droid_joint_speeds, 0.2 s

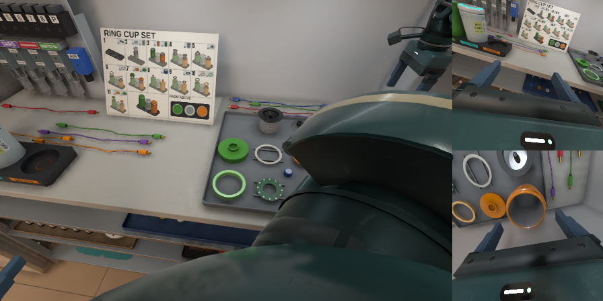R joints 82 116 -76 58 -90 97 -92, 73 -778 180, 0 0 -100, 56 -83 0, 108. L joints 48 72 -81 129 -55 -13 -61, 433 129 128, 66 -73 -18, -74 -67 0, 105. Torso joints 404. Base. Head -48 46. Camera 84 -60 484, 47 -52 -72, -74 -67 0

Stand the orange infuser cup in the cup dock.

[0.12, 0.05, -0.35, 0.28, 0.10, -0.23, 0.22, 0.02, 0.00, 0.00, 0.00, 0.00, 0.01, 0.00, -0.01, 0.04, 0.000, 0.000, 0.000, 0.00, 0.00, 0.00]
